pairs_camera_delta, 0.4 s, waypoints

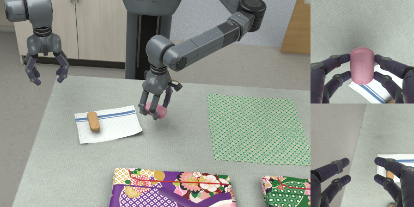R -383 -98 1375, -8 76 64, 95 -13 27, 55, tips 22 -37 176, 22 37 176, -22 37 176, -22 -37 176. L -1 20 1445, -7 76 65, -49 54 -68, 48, tips 22 33 175, 22 -34 175, -22 -33 175, -22 34 175. Camera 1034, 8 -76 -65

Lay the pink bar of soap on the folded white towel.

R: position x=+0 y=+0 z=+0 grip=+1 thumb thumb_x=+0 thumb_y=+1 thumb_z=+0 index index_x=+0 index_y=+0 index_z=+0 middle middle_x=+0 middle_y=+0 middle_z=+0 ring ring_x=+0 ring_y=+0 ring_z=+0 | L: position x=-96 y=-5 z=+2 rotation rx=-2.4 ry=+21.0 rz=+18.3 grip=-15 thumb thumb_x=+0 thumb_y=-8 thumb_z=-2 index index_x=+0 index_y=+14 index_z=-4 middle middle_x=+0 middle_y=+13 middle_z=-3 ring ring_x=+0 ring_y=-14 ring_z=-3
